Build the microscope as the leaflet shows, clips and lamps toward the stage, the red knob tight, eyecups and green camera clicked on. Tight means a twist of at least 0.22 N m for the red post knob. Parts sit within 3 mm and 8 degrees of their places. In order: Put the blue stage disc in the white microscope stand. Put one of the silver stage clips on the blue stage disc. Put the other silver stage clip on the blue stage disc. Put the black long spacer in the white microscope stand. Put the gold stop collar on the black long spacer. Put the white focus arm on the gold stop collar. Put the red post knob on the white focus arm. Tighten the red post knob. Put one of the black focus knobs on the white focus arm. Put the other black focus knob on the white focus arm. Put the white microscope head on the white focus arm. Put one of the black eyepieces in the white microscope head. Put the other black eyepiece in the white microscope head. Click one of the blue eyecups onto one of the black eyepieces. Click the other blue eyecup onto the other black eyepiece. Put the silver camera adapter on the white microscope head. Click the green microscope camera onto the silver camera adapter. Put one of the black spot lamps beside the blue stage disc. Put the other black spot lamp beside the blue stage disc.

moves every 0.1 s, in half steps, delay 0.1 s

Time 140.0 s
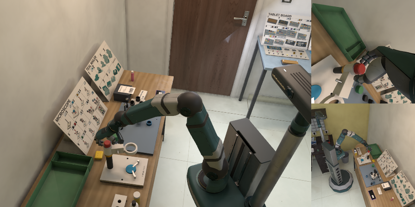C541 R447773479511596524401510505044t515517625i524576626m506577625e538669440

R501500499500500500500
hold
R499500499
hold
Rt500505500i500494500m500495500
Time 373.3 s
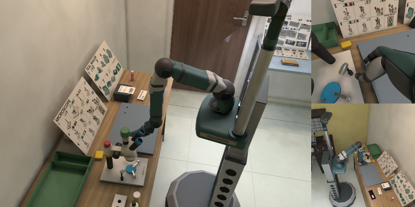C541 R475814504472577442435529570018t515524624i515571626m506543575e518679516

Rt501472499i507525498m497554544
Rt501477497i506518498m500553528
Ri505510498m503539508
Ri503506499m503518500
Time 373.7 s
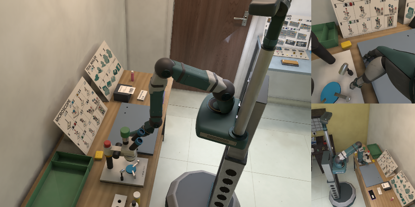C541 R475814504472577442435529570086t516493625i521600626m503588625e518679516

hold
R500494503500500497500t499505501i500493501m500494499
R498464510502502487500t499511501i500487501m500489500
R494432517500506475500t500515501m500488500
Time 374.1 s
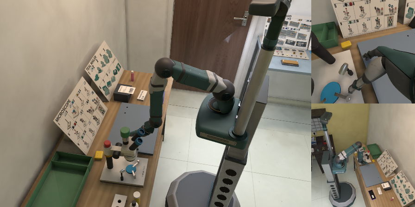C541 R475814504473577442435530570096t515489624i524603625m506604625e518679516

R483422508501506455500t500512500i500494498m500488500
R469432491501502438500t500511500i500492499m500488500
R462458473502500431500t500512500i500489500m500488500
R467484460502502434500t500512500i500487500m500488500
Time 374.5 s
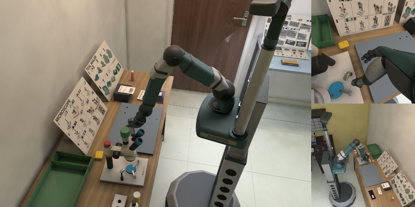C541 R472799505496582443450547572067t515506624i524590625m506587625e527663517

R482502467504500455500t500510500i500488500m500488500
R496508482502498479500t500509500i500489500m500495500
R502506493t500504500i500495500m500495500
Rt500503500i500496500m500496500
